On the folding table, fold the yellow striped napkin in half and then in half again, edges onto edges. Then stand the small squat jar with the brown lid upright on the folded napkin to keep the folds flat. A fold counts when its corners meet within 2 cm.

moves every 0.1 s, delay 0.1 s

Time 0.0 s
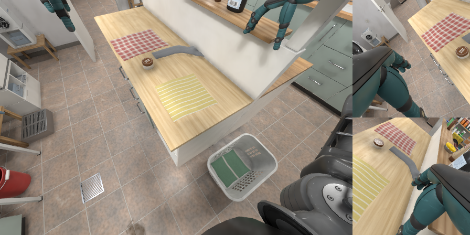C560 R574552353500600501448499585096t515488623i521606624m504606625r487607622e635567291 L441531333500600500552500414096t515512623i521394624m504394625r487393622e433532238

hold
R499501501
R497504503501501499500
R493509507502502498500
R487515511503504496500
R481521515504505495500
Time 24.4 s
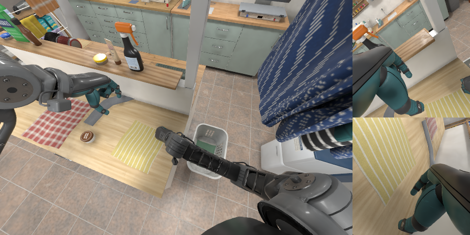C560 R492655311524582551406508532037t515511625i515582626m506544574r490540566e580650256 L453585306504600502458503409037t515488624i515418626m506456574r490460566e395577214

L507535482500519500500
R500501500 L507535482500519499500
R500501500 L507536482501519499500
R500502500 L507536482500518500500
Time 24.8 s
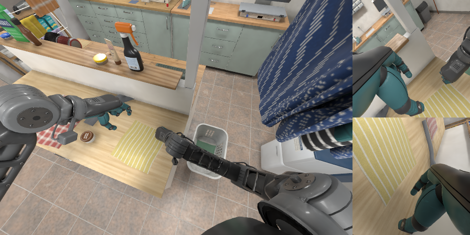C560 R491655311524582551406508532037t515511625i515582626m506544574r490540566e581650256 L456600298505600501435504424037t515489624i515418626m506456574r490460566e393587207

R500502500 L508536481500518500500
L507535482500519499500
R500502500 L507536482500519499500
L507535482500519500500
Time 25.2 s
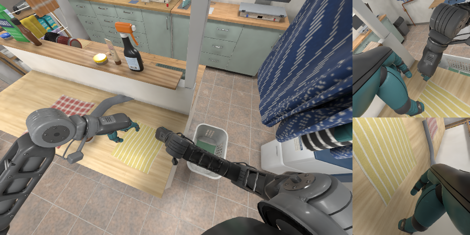C560 R491656311524582551406508532037t515511625i515582626m506544574r490540566e581650256 L459615290506600501417506445037t515489624i515418626m506456574r490460566e394595202

R500502500 L508536481500518500500
L507535482500518499500e502512493
R500501499 L507536482500519499500
R500501499 L507535482501519500500
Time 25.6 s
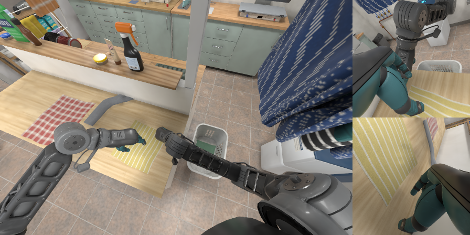C560 R491657311524582551406508532037t515511625i515582626m506544574r490540566e581650255 L462630282507600500405507469037t515489624i515418626m506456574r490460566e395601199

R500502500 L508536481501519500500
L508535482500518500500
R500501500 L507535482500518500500
R500501500 L507535482500519500500
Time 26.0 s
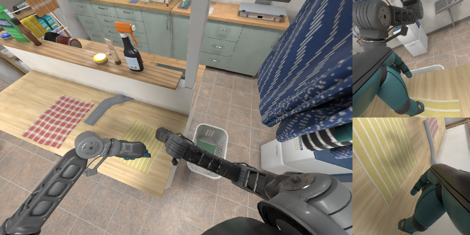C560 R491657311524582551406508532037t515511625i515582626m506544574r490540566e581650255 L465645274507600499400507496037t515489624i515418626m506456574r490460566e397607198

R500502500 L508536482500519499500
R500504500 L508534483500518499500
R500515500 L506530484500515500500
R500525499 L505523488501512500500
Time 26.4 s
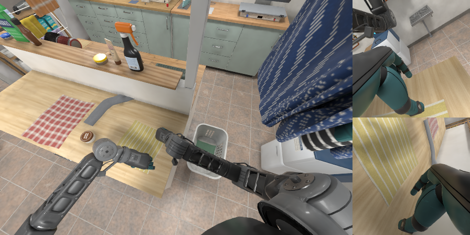C560 R491659311524582551406508532037t515511625i515582626m506544574r490540566e582650255 L468660266508600498403508523037t515489624i515418626m506456574r490460566e400613198

R500519499 L503513493500507500500
R500507500 L501504498
hold
hold
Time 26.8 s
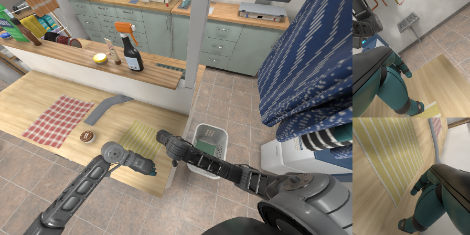C560 R491665311524582551406508532037t515511625i515582626m506544574r490540566e584650253 L469665264508600497405508531037t515489624i515418626m506456574r490460566e401614198

R501508503 L500509502
R501517505 L500517505500501500500
R502521506 L500521505e505504505
R501520506500501500500 L500520505
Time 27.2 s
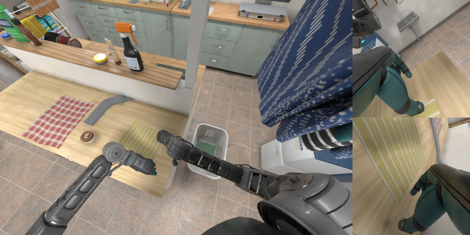C560 R492670313524582551406508532037t515511625i515582626m506544574r490540566e585650253 L470669265508600497406508532037t515489624i515418626m506456574r490460566e403615200

R500517504 L499517503
R500514501 L500514500
R500511500 L500510500
R500508500 L500508500
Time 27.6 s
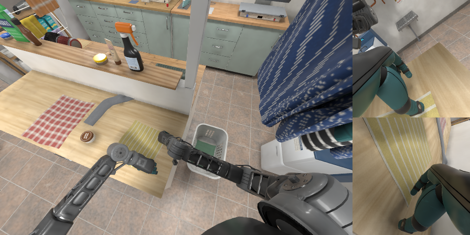C560 R492677314525582551406508533037t515511625i515582626m506544574r490540566e586650252 L469676266508600497406508532037t515489624i515418626m506456574r490460566e405617200

hold
R501503499 L500502500
hold
hold
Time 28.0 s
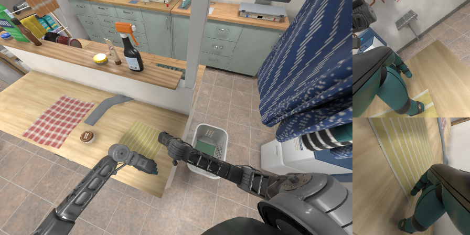C560 R492678314524582551406507533037t515511625i514581625m506544574r490540566e586650252 L469678266508600497406508532037t515489624i515418626m506456574r490460566e405618200

L500502500
R501502500 L500504500
L500504499
Lt499500500
Ri501501500
Lt499500500
